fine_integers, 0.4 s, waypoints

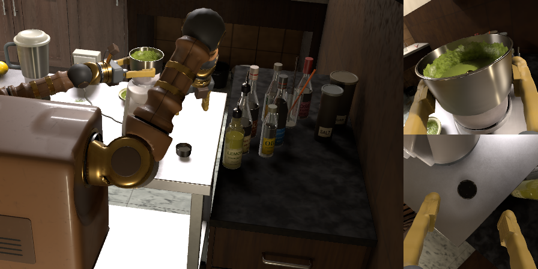R 555 -300 1067, 30 17 -94, 50 -87 0, 78. L 668 -127 1132, 67 -74 -6, -74 -67 -2, 97. Camera -868 -455 1857, 85 7 -52, 12 -99 6
55502,-29968,106680,-29034,-7744,-5158,7801,66782,-12687,113175,17764,-8108,16941,9724

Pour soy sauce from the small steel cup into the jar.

55569,-29975,106648,-29035,-7742,-5148,7800,66676,-12750,112394,17844,-8028,16694,8500
